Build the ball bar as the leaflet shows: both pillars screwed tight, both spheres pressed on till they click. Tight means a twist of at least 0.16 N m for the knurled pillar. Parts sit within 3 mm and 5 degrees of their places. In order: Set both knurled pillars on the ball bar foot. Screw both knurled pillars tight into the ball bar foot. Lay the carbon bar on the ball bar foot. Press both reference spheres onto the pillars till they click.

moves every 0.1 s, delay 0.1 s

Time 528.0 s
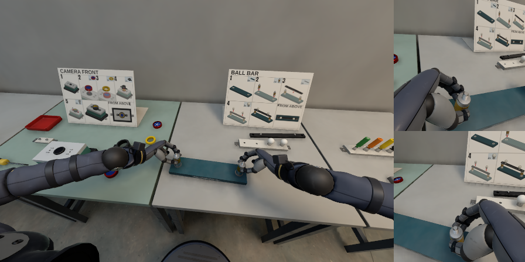C545 R542620320437577509513499599019t515528624i523562625m506563625r490542556l478542551e634566248 L476623329573568492487502401020t515472625i524438626m506437625r490457556l478458551e369577268

Re499517493
Re499516493
Re498517493
Re498517493
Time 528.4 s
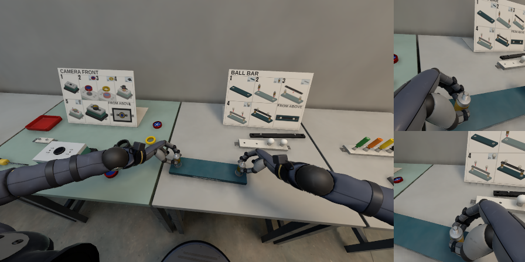C545 R542620320437577509513499599019t515528624i523562625m506563625r490542556l478542551e634572245 L476622329573568492487502401020t515472625i524438626m506437625r490457556l478458551e369576268

Re497517493 L500502500
Re496518493
Re495520492
Re495521492
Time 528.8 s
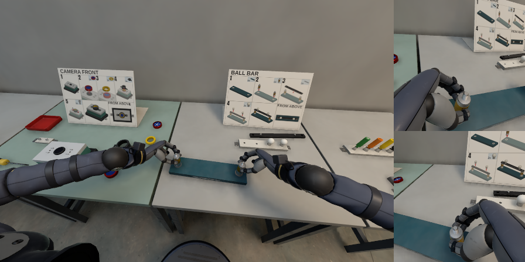C545 R542620320437577509513499599019t515528624i523562625m506563625r490542556l478542551e633578243 L476622329573568492487502401020t516472625i524438626m506437625r490457556l478458551e369576268

Re494521492
Re493522491
Re491524491
Re489526491
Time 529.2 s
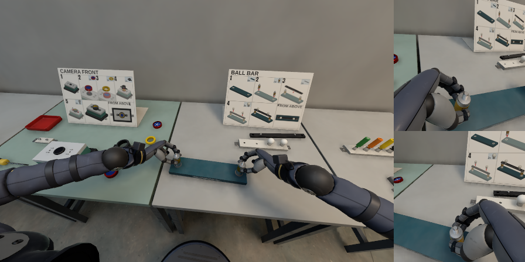C545 R542620320437577509513499599019t515528624i523562625m506563625r490542556l478542551e630586239 L476622329573568492487502401020t516472625i524438626m506437625r490457556l478458551e369576268

Re487527490
hold
Re496508497
hold
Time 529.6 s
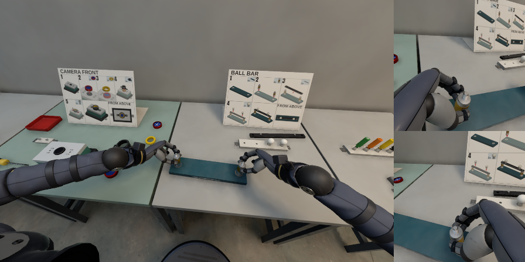C545 R542620320437577509513499599019t515528624i523562625m506563625r490542556l478542551e626596235 L476623329573568492487502401020t516472625i524438626m506437625r490457556l478458551e369577268

hold
hold
Re492513496
Re484526492
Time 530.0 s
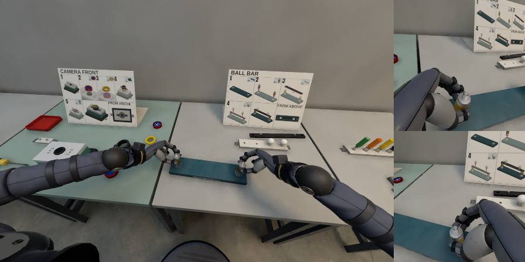C545 R542620320437577509513499599019t515528624i523562625m506563625r490542556l478542551e626597235 L476623329573568492487502401020t516472625i524438626m506437625r490457556l478458551e369577268

Re478532491
Re475533491
Re471533492
Re468533493
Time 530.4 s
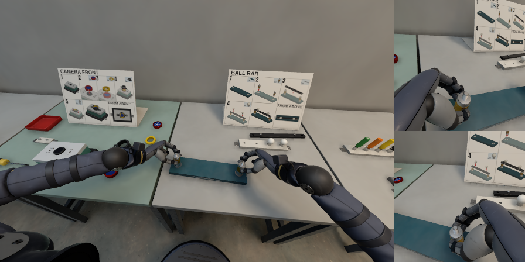C545 R542620320437577509513499599019t515528624i523562625m506563625r490542556l478542551e617609231 L476622329573568492487502401020t516472625i524438626m506437625r490457556l478458551e369576268

Re464532494
Re461530496
Re458528497
Re456526499
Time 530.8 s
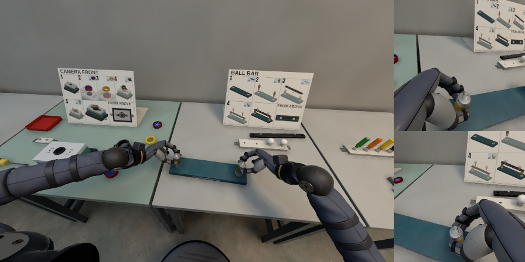C545 R542620320437577509513499599019t515528624i523562625m506563625r490542556l478542551e598625228 L476622329573568492487502401020t516472625i524438626m506437625r490457556l478458551e369576268

Re454524501
Re463517502
hold
hold
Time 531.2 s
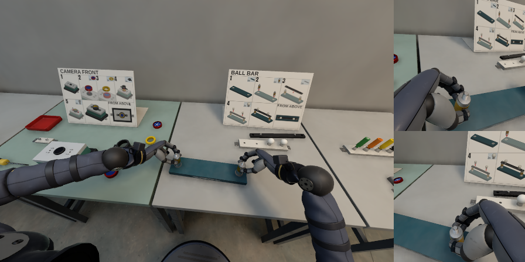C545 R542620320437577509513499599019t515528624i523562625m506563625r490542556l478542551e585631228 L476622329573568492487502401020t516472625i524438626m506437625r490457556l478458551e369577268

hold
Re489504501
Re475508503
Re467510504 Lt502478493i497511496
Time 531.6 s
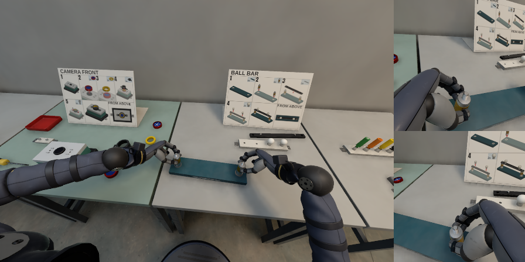C545 R542620320437577509513499599019t515528624i524562625m506563625r490542556l478542551e582632229 L476622329573568492487502401020t516472625i524438626m506437625r490457556l478458551e369577268

Re466508505
Re468506506
Re479504504
hold
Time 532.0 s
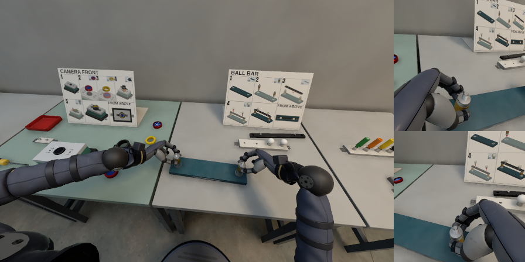C545 R542620320437577509513499599019t515528624i524562625m506563625r490542556l478542551e568636231 L476622329573568492487502401020t516472625i523438626m506437625r490457556l478458551e369577268

hold
hold
hold
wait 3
Re506499498
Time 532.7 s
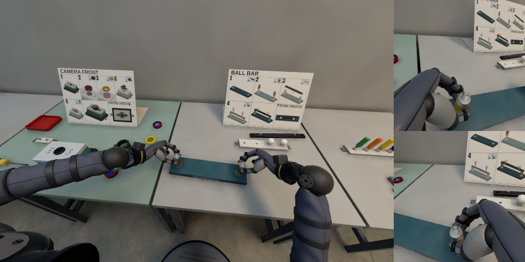C545 R542620320437577509513499599019t515528624i524562625m506563625r490542556l478542551e566636231 L476622329573568492487502401020t516472625i523438626m506437625r490457556l478458551e369576268

Re526496494
Re545491492
Ri499490497r500501500e552486492
Re553481494
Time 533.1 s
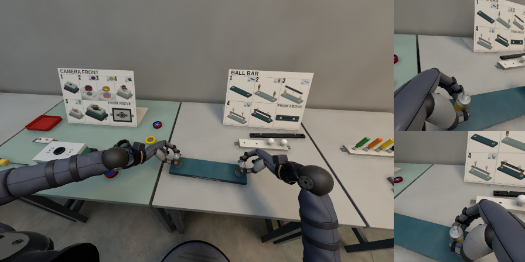C545 R542620320437577509513499599019t515528624i524562625m506563625r490542556l478542551e577634230 L476622329573568492487502401020t516472625i523438626m506437625r490457556l478458551e369577268

Re551477496
Re549474498
Re546471501
Re543469503
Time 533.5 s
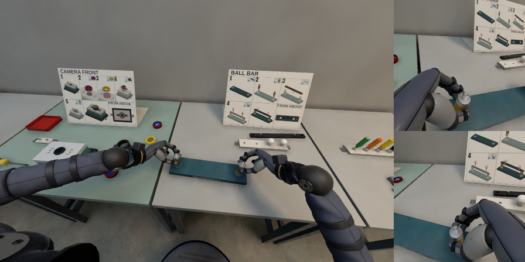C545 R542620320437577509513499599019t515528624i524562625m506563625r490543556l478542551e603621229 L476622329573568492487502401020t516472625i523438626m506437625r490457556l478458551e369577268

Re540467505
Re536465507
Re532465508 Lt500478493i499511496m500512495
Re528465509
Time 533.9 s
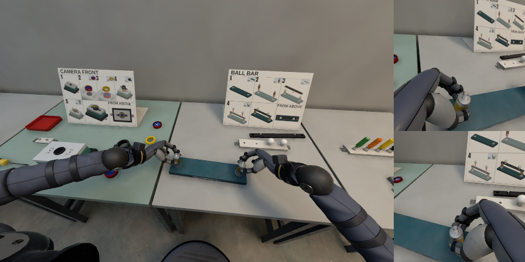C545 R542620320437577509513499599019t515528624i524562625m506563625r490543556l478542551e615611231 L476622329573568492487502401020t516472625i523438626m506437625r490457556l478458551e369577268

Re524466510
Re520468510
Re516471510
Re513473510
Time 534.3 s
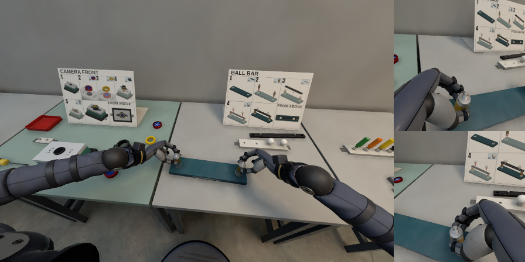C545 R542620320437577509513499599019t515528624i524562625m506563625r490543556l478542551e628593237 L476622329573568492487502401020t516472625i524438625m507437625r490457556l478458551e369577268

Re511474510
Re509476510
Re507479509
Re506480509
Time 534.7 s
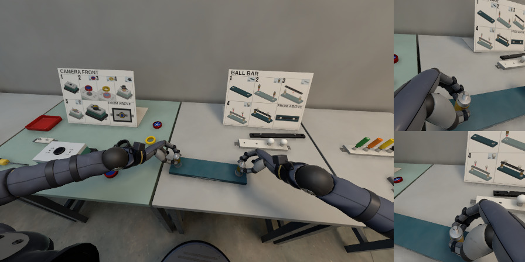C545 R542620320437577509513499599019t515528624i524562625m506563625r490543556l478542551e631584240 L476622329573568492487502401020t516472625i524438625m507437625r490457556l478458551e369576268

Re505480509
Re504482508
Re503483508
Re502483509
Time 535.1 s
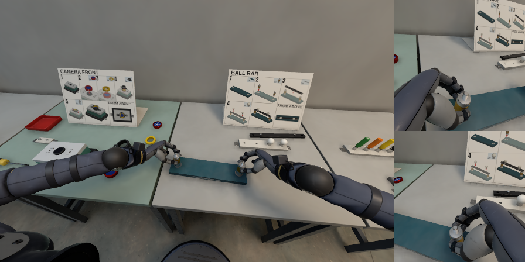C545 R542620320437577509513499599019t515528624i524562625m506563625r490543556l478542551e634574244 L476623329573568492487502401020t516472625i524438625m507437625r490457556l478458551e369577268

Re502485508
hold
hold
hold
